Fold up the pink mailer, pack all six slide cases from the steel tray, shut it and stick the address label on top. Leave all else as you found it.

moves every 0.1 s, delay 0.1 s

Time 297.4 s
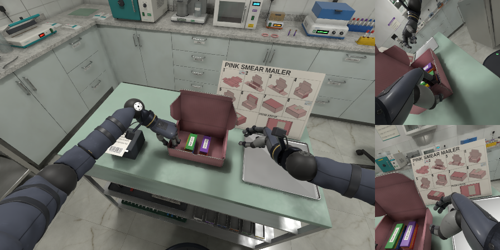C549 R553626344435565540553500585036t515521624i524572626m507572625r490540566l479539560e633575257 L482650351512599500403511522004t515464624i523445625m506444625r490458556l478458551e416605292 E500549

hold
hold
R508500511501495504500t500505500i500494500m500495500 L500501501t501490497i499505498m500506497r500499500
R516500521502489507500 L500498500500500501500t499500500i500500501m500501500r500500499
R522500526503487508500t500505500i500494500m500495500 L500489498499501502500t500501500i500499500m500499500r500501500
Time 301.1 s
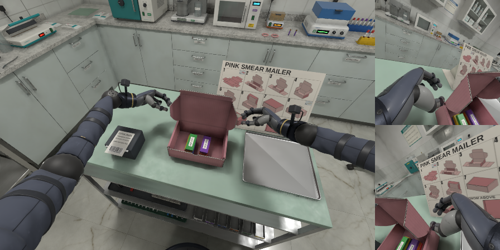C549 R558626367414547520524502597022t515528625i523565625m506565625r490540566l478539560e629572270 L477626387585547476474498403022t515472624i523435625m506435625r490460566l479461559e420601297 E500549

hold
hold
hold
L500500500
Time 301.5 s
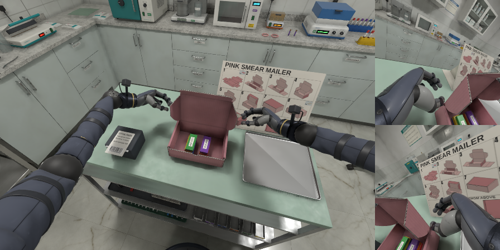C549 R558626367414547520524502597022t515528625i523565625m506565625r490540566l478539560e629572270 L478626388585547477475498403022t515472624i523435625m506435625r490460566l479461559e420601297 E500549

R501499499
R500498497
R500499497
hold
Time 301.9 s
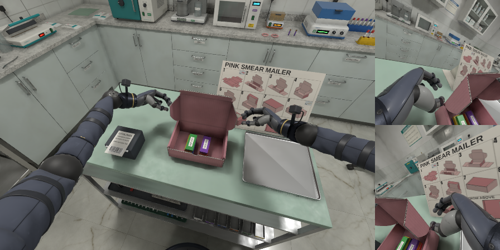C549 R558625367414547520524502597022t515528625i523565625m506565625r490540566l478539560e629572269 L477626388585547477475498403022t515472624i523435625m506435625r490460566l479461559e420601297 E500549

hold
R499499501 L502500499
R488499503 L510501496
R477499505 L519501492
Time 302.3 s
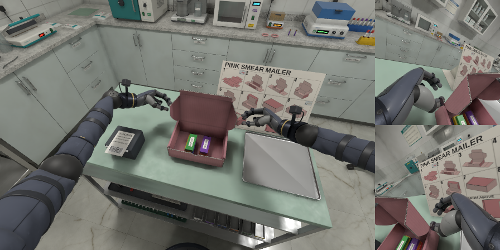C549 R558625367414547520524502597022t515528625i523565625m506565625r490540566l478539560e629572269 L478626387585547477475498403022t515472624i523435625m506435625r490460566l479461559e419601296 E500549

R473500505500499500500 L523500490500499500500
R474500505 L522500490
R477499505 L519499493
R481498504 L517500495500499500500
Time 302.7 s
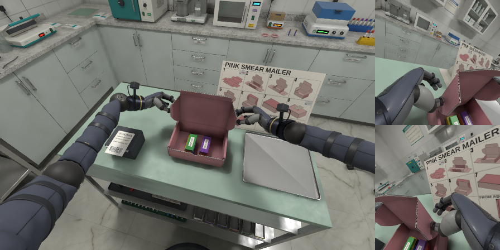C549 R548625369414547520523502597022t515528624i523565625m506565625r490540566l478539560e626575274 L486626384585547478476498403022t514472624i523435625m506435625r490460566l479461559e420605294 E500549

R483499503500504500500e494508505 L516501495499495500500t501500501
R483500502500509500500 L515501494500490500500t502500501
R483500502500513500500 L515501493500487500500
R483500501500515500500t502500500 L514500492500485500500
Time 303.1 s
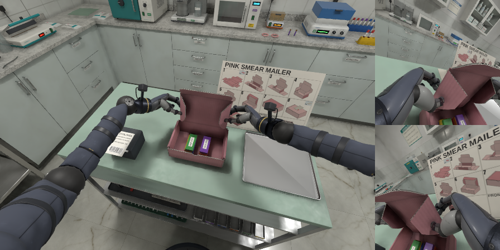C549 R541625370415547525529502596022t514528624i523565625m506565625r490540566l478539560e623579276 L493626382587547484483497401022t514472624i523435625m506435625r490460566l479461559e420608290 E500549

R485500501500516499500 L513500493500484500500t503500500
R488500501500518499500t503500500 L512500495500483500500
R490499500500519500500 L511499495500482500500i501500500
R491499500500518500500e482519507 L510498496501483500500m500501500
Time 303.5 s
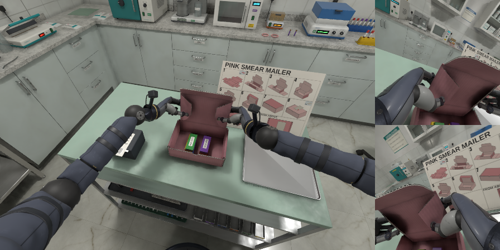C549 R535625372424548544551502586023t515528624i523565625m506566625r490540566l478539560e618589277 L498627380588548505507497400023t515472625i523434625m506434625r490460566l479461559e418613284 E500549

R494499500500511500500m500499500e488511507 L506499498501489500500e514513489
Re495504503 Li500501500
R498501500t501501500 Lt501499500
hold
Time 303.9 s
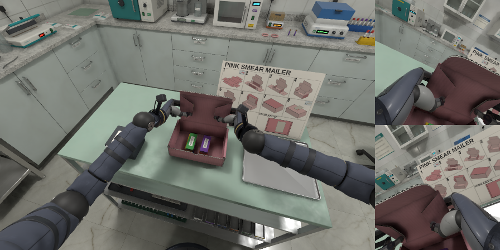C549 R533625372432548556564502576023t515528624i523566625m506565625r490540566l478539560e613593279 L501626380586548519523498403023t515472625i524434625m506435625r490460566l479461559e423618279 E500549

Ri501500500m500496500 Lt500499500m500505500
Rt499500500
Rm500495500 Lm500506500
Rt501508498i499496499m500498498 Lt501492498i499504499m500503498r500500499
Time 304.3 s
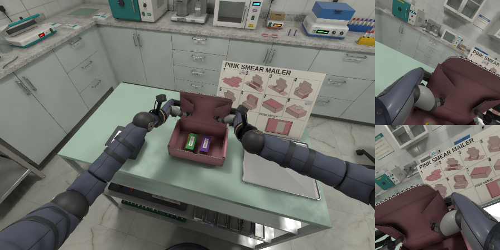C549 R533625372432548556564502576022t515528624i524566625m506563626r490540566l478539560e613594279 L501626380586548519523498403022t515472625i524434626m506437626r490460566l479461559e423618279 E500549

Rt502516495i498493498m500495497r500500497l501500497 Lt502483495i499508498m500505496r500500497l501499498
Rt503522493i498490497m500492496 Lt503477492i498510497m499508495
Rt502516495m500491497r500500497 Lt502484494m499509496r500500497l501500497
R501500500t501508497i500496499m499493497l500500499 L499499500500501500500t501490497i499504499m499507497
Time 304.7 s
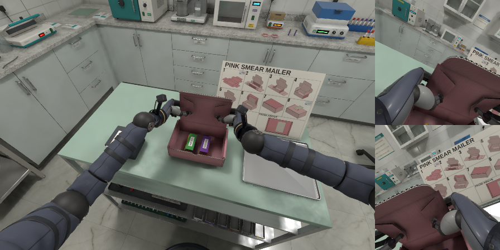C549 R533625372432548555564502577009t516537622i523560623m506561624r490540563l479539557e613594279 L501626380586548519523498403008t515464622i523441624m506440624r490460564l479460558e423618279 E500549

R506500500501493500500t500502499i500501500m499498499r500500501l500500501 L496499503500508500500t501497499i501500500m500502499r500500501l500500501
R511501501501486500500t500499500i500503501m500502500 L492499505500515500500t501502500i501497501m501499500
R515501501500483500500t500497500i500505501m500503500 L488499508500517500500t500503500i501496501m501497500
R516501500500482500500 L485499509500517500500t500504500i500496500m500497500
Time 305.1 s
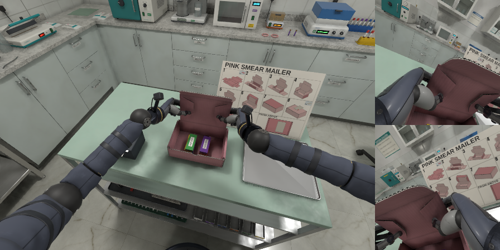C549 R535625372427548548556502583009t516537622i523560623m506561624r490540563l479539557e616591277 L500626380588548508511498401009t516464622i523441624m506439624r490460564l479461557e417612284 E500549

R519500499500484500500i500501500 L482499508500516500500t500501500m500498500
R522500498500486500500 L479500508500515500500
R525499497500487500500t500502500 L476499509501514499500
R527499497501488500500 L474499508501512500500
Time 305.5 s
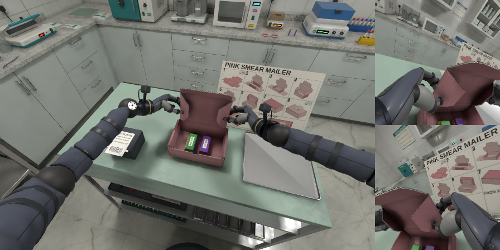C549 R542625371417548529534502594016t515533622i523564624m506564624r490540564l479539558e623581275 L492626383587548487487497401017t515469623i523436624m507436624r490460564l479460558e415605291 E500549

R530498497503490499500t500499501m500502500r500500501 L468500503502507503500t500501500i500499500m500498500
R531496496505491496500t500495502i501502501m500503501l500500501 L463501496504503506500t500504501i500498501r500500501l500500501
R522494499507490493500t500494502i501503501r500500502 L470503481507502511500t500505501i500497501m500498500
R510493503509488492500t500495501l500500501 L482503469510502514500m500498501r500500501
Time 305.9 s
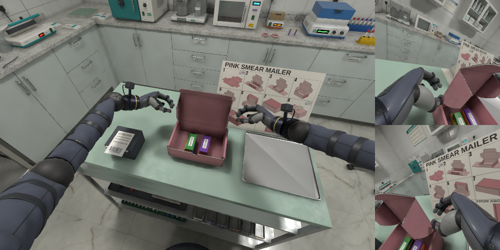C549 R554625369415549518519497598017t515532623i523564624m506565625r490540564l479539558e627572272 L478626384583551479475500403019t515469623i523436624m507435624r490460564l479460558e413601293 E500549

R503493505509487492500t500497500l500500501 L489503464511502515500t500503501r500500501l500500501
R502494506509488492500t500498500i500501500m500501500e496499508 L492503464510502515500
R501493506510488492500 L495505464511501514500
R500493506510487491500t500499500 L497507463512501514500
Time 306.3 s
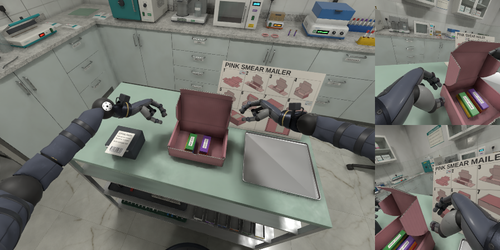C549 R558622370418556511502484599024t515528624i524566625m506567625r490540566l479539559e627569276 L472628372571569485472508404025t515473624i523434625m507433625r490460566l479460559e398602281 E500549

R499492506510487491500 L501508462513500513500
R499493506510488492500 L506509464514499511500
R499494506510488492500 L511510465515499510500
R499493506509487492500 L514510466515498510500
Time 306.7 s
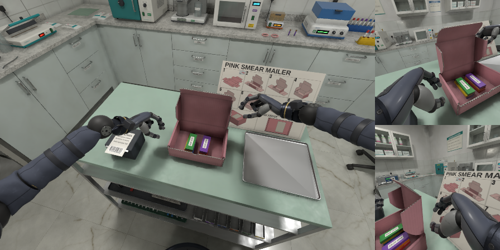C549 R558619373425566504478469592026t515527624i524567625m506567625r490540566l478539559e624568280 L472633354553585502470522407026t515474624i523434625m507433625r490460566l478460559e388602269 E500549

R499493506509487492500 L516511466516497509500
R499493506510487492500 L519511467516497509500
R498493505510488491500 L523512469516497509500
R498493505510488491500 L528514473517496508500
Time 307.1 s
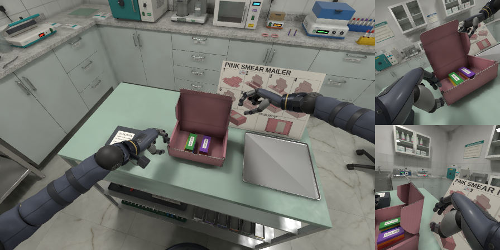C549 R557617375433574501456460581026t515526624i524567625m506567625r490540566l478539559e621567285 L478637340540588524469538413026t515474624i523434625m507433625r490460566l478460560e391613253 E500549

R497494505510487492500 L534517476517495506500
R497493505510487492500 L539519480517494505500
R496493505510487492500 L545521484517494504500
R495493505509488492500 L546521487516494503500
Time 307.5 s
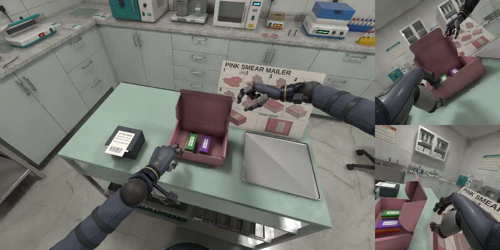C549 R557614378443582501437456564026t515526624i524567625m506567625r490540566l478539559e617565290 L492644330530582548470556423026t515474624i523434625m507433625r490460566l478460560e413628233 E500549

R496493505509488492500 L530513492510497502500e555505466
R495494505510487491500 L510505497e518500489
R489495507510487491500 L499501501501500500500e501500499
R482496508509488491500
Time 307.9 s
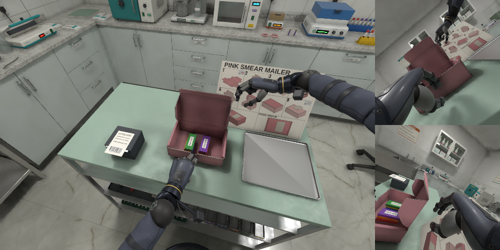C549 R555612380452588503423456547026t515526624i524567625m506567625r490540566l478539559e611563296 L504649328525575561472566430026t515474624i523434625m507433625r490460566l478460560e436632218 E500549

R476494508509489492500
R471493508508490494500 L500499500
R461496508
R451500509501498499500
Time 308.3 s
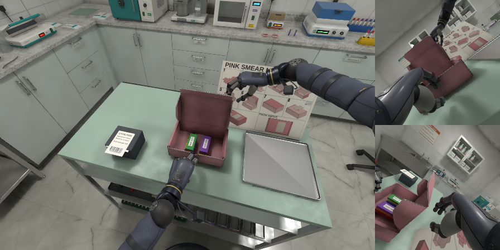C549 R546609384463592509411462524026t515526624i524567625m506567625r490540566l478539559e604561302 L505650327525575562472567431026t515474624i523434625m507433625r490460566l478460560e436632218 E500549

R446502508
R450501507
R470500503
R490500500
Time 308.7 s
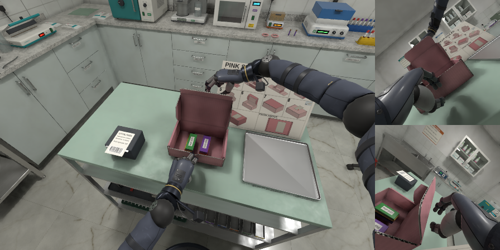C549 R524610387464593508410463522026t515526624i524567625m506567625r490540566l478539559e593561309 L505650327525575562472567431026t515474624i523434625m507433625r490460566l478460560e436632218 E500549

hold
hold
R498499491t500504500i500497500m500496500 L501502505t500495500i500502501m500504500
R495499483i500496500m500495500 L502505509i500503501m500505500
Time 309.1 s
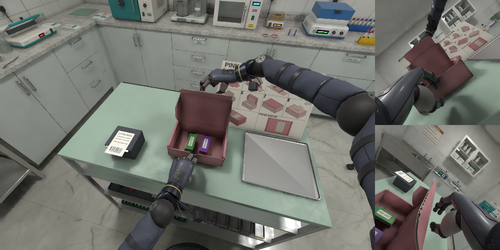C549 R521610387464593509410463522026t515526624i524567625m506568625r490540566l478539559e591561310 L505649328525575562472567431026t515474624i523434625m507433625r490460566l478460560e436632218 E500549

R498499487t500504500i500496500m500495500 L503505511500499500500t500495500i500505500m500505500
R500499493t500504500i500496500m500495500 L503504510t500496500i500506500m500505500
R497499487i500496500m500495500 L501503507t499496500i500506500m500505500
R493499477t500503500i500496500m500495500 Lt499496500i500505500m500504500
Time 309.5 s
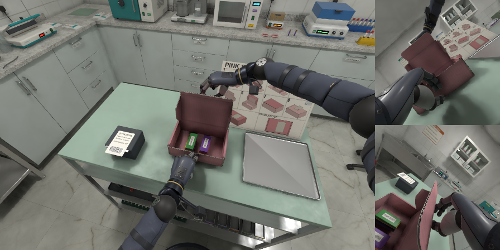C549 R521609382464593509410463522017t515531624i524563625m506562625r490540566l478539559e597560307 L506651331524575562473567430015t516468624i523438626m507439625r490460566l478460560e439633221 E500549

R493502471t500504500i500496500 Lt500497499i500503499m500501500
R493506470i500496500 Lt502486495i499508497m499506497r500500498l500500498
R494511471t500503499i500498499m500498499 L501499499t503477490i498512495m499510495r500500497
R493513473t501513496i499493498m500493497r500500498l500500498 Lt502479491i498511496m499510496r500500497l501500497
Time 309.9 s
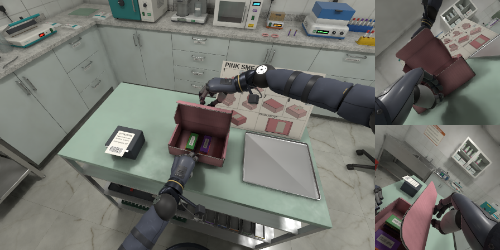C549 R518610371464593509410463522007t515536624i524558625m506557625r490540566l478539559e604558303 L506652332524575562473567430000t516461623i523445625m506446624r490460565l478460559e439633222 E500549

R493516475t502522491i498490496m499489495r500500497l501500497 Lt502485494i498508497m500506498r500500497
R494517476t502521491i498489496m499490495 Lt502488495m500504498r500500497l501499498
R494518477t502513494i499492497m500494497r500500497l501501497 Lt499508503i501496501m501492503r500500502l500500502
R495517481t499491503i501503501m501506502r500500502l500500502 Lt499508503m500491503r500501503l500500502
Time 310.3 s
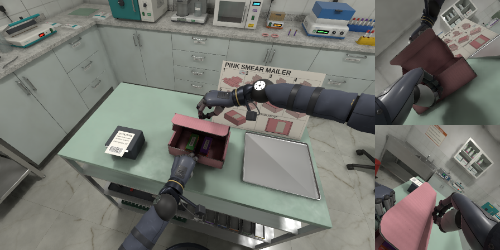C549 R515617360464593509410463522000t516546621i523554624m505550623r490540563l479539557e608559299 L506652332524575562473567430000t516455621i523447624m506450623r490460561l479460556e439633221 E500549

R497511488r500500502 Lm500491504
Rm500505502r499500503l500500503 Lm500491503r500500502l500500502
Rm500502501l500500502 Lm500493503
Rt500499501i500502501r500500501 Lm500494502
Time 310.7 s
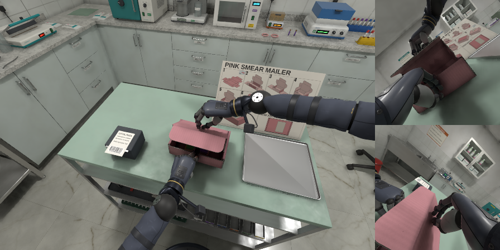C549 R514621355464593509410462522003t515538624i523555625m506556625r490540565l479539559e609561298 L506652332524575562473566430003t515462624i524443625m506444625r490461565l479460558e439633222 E500549

Ll500501501
hold
Ri501501501 L499500498
Rt501500500 L498501493m501497501
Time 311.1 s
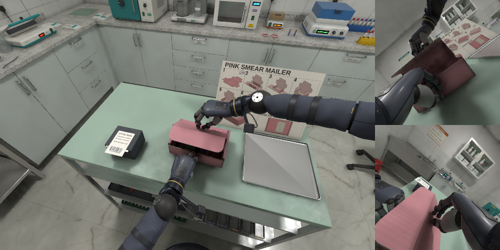C549 R514621355464593509410462522004t514537624i523557625m506556625r490540566l479539560e609561298 L506652332524575562473567430005t515462624i524443625m506442626r490460566l478461560e439633222 E500549

L494497487500501500500
L488483480500504500500m500503499
L486468478500506500500m500504498
L488459484500506500500
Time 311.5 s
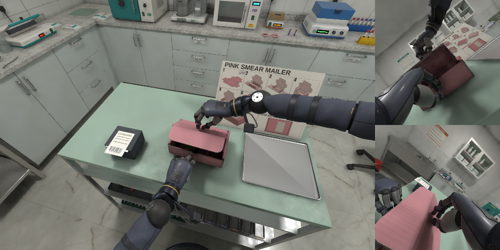C549 R513621355463593509410462522004t515538624i524557626m506556625r490540566l479539560e609561298 L502647325526575561470567432005t515462624i524443625m507441626r490460566l478461560e433632218 E500549

L493454491500504500500
L498452498e481498528
Ri500501500 L502454506
L504460515
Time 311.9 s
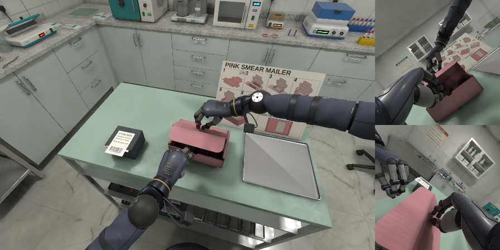C549 R514621355464593509410462522004t515538624i524557626m506556625r490540566l479539560e610561298 L500629322529574560467567433004t515462624i524443625m507443625r490460566l478461560e419630226 E500549

Ri500500499 L505469524
Ri500499499 L506481531
L506491530
L503496516
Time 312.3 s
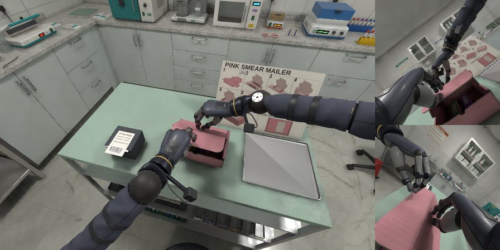C549 R514621355464593509410463522004t515538624i524557625m506556625r490540566l479539560e610561298 L502616332529575560467567433004t515462624i524443625m507443625r490460566l478461560e422631243 E500549

L500499504
Rt500499500 L499500499500500500500
hold
hold
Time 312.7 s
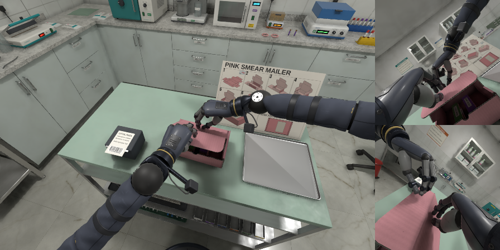C549 R514621355464593509410462522004t515537624i524556625m506556625r490540566l479539560e610561298 L503615336529575560467566433004t515462624i524443625m507443625r490460566l478461560e423631247 E500549

hold
L500504501
L500507502
L500508503
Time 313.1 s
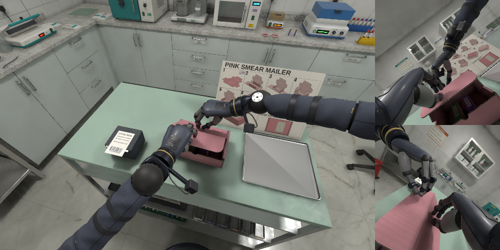C549 R514621354463593509410462522004t515537624i524556625m506556625r490540566l479539560e609561298 L503616336529575560467566433004t515462624i524443625m507443625r490460566l478461560e423631247 E500549

R501500503i500500501 L501508503
R505496518499501497500 L501505502
R509494534499502495500 L500502501
R509500543498503492500
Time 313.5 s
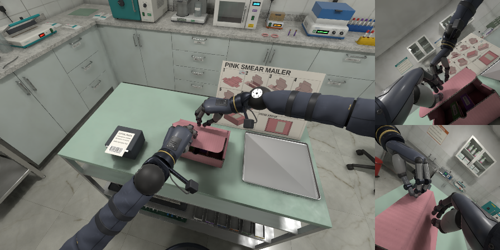C549 R515620360466594508409465523005t515537624i524556626m506556625r490540566l479539560e608560299 L503618337529575560467567433003t515462624i524443625m507443625r490460566l478461560e423631246 E500549

R507509543497503489500
R507517540497504488500 Lt500502500
R508521535498504489500 Lt499502501
R506526524499503493500
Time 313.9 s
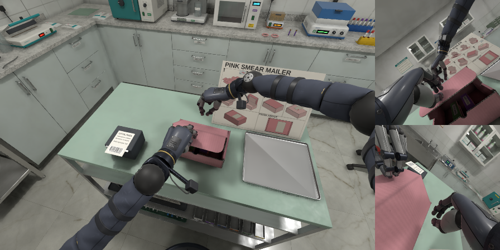C549 R519625377481598505406480529004t515537624i524556626m506556625r490540566l479539560e596558308 L503619337529575560467566433003t516462624i524443625m507443625r490460566l478461560e423631246 E500549

R503529514499502496500 Lt499502501
R501531505
R500530500 Lt500502500
R499527497501500499500
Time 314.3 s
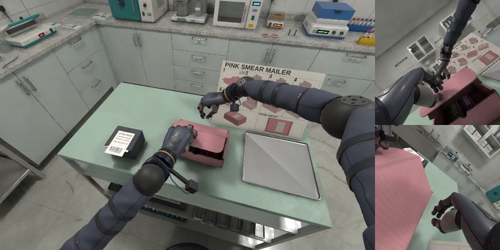C549 R521638383486599504406486531004t515537624i524556626m506556625r490540566l479539560e586565311 L503619337529575560467566433004t515462624i524443625m507443625r490460566l478461560e423631246 E500549

R498522496
R497517495
R498512493 Lt500502501
R500507495
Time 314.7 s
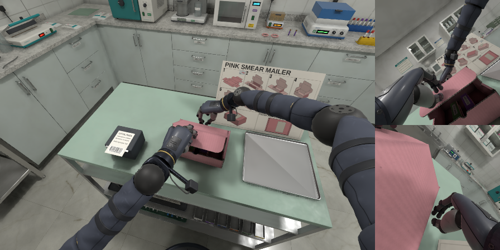C549 R520647381487599505406486531004t515537624i524556626m506556625r490540566l479539560e584571311 L503619337529575560467566433004t515463624i524443625m507443625r490460566l478461560e423631246 E500549

R501502498
hold
hold
hold
hold
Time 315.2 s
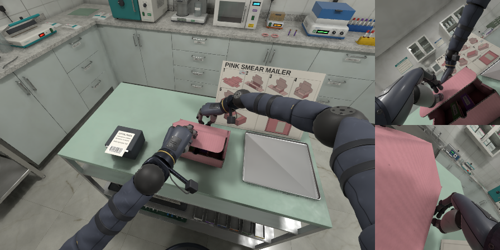C549 R520648380487599505406486531004t515537624i524556626m506556625r490540566l479539560e585572310 L503619337529575560467566433005t515463625i524443625m507443625r490460566l478461560e423631246 E500549

hold
R499500500
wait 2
Lt500501500
hold
L501503501
L502509502
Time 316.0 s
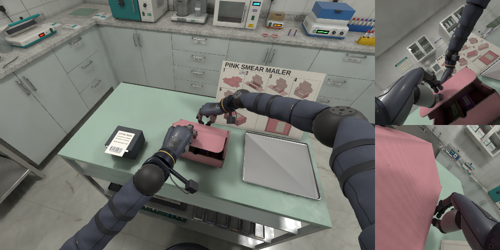C549 R520648380487599505406486531004t515537624i524556626m506556625r490540566l479539560e584572310 L503619337529575560467566433005t515463625i524443625m507443625r490460566l478461560e423631246 E500549

R500499499 L502513503
L501514503
R500500499 L501514504
L502514504
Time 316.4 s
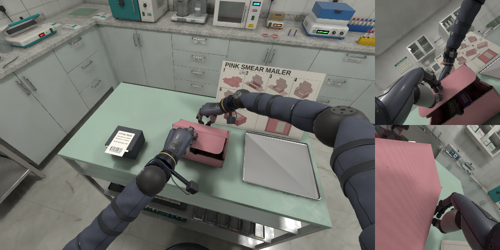C549 R520648380487599505406486531004t515537624i524556626m506556625r490540566l479539560e585571310 L504622338529575560467566433005t515463624i524443625m507443625r490460566l478461560e423631245 E500549

L503514504
Ri500500499 L504515505m500499502
L503513505t500499500i500499501
Lm500497502
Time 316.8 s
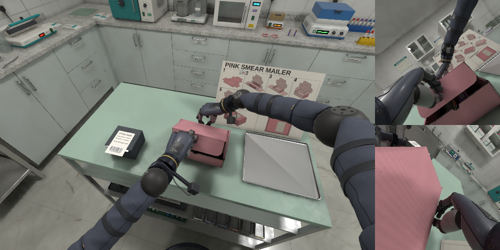C549 R520648380487599505406486531004t515537624i523556625m506556625r490540566l479539560e585571311 L505629340529575560467567433003t515464625i524445624m506446624r490460566l478461560e425632243 E500549

Lm500495503
Li500497501
Ri501502501 Lm500494503
L500502503i501496501m500493503
L501504504500499500500m500493504
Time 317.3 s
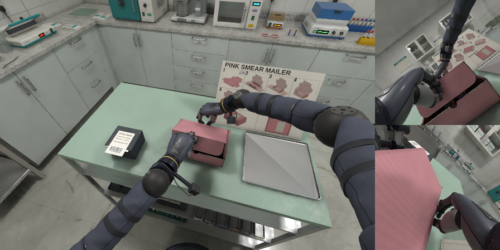C549 R520648380487599505406486531004t515537624i523555625m506556625r490540566l479539560e585571311 L505630340530575560467567433002t515463625i523445625m506447624r490460566l478461560e425632243 E500549

L501507504m500492504
L500510503i501497501
L499513502m501492503e499500498
L498515501m501492503e499500496
